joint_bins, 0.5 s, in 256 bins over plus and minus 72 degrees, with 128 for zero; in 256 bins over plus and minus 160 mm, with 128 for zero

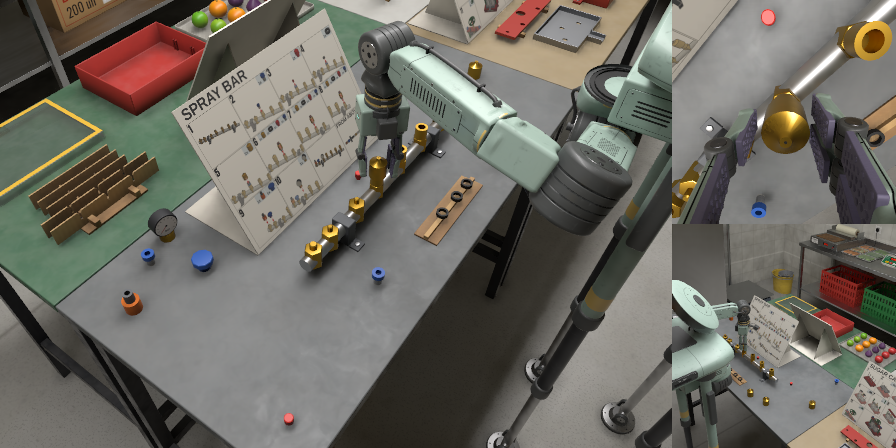R joints -99 112 75 116 -117 -93 -155, 556 234 108, 0 0 -100, -71 -70 0, 43. Torso joints 616. Base. Camera 177 935 830, 37 -55 -75, -83 -56 0

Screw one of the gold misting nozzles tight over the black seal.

128 128 128 128 128 128 128 60 128 128 128 128
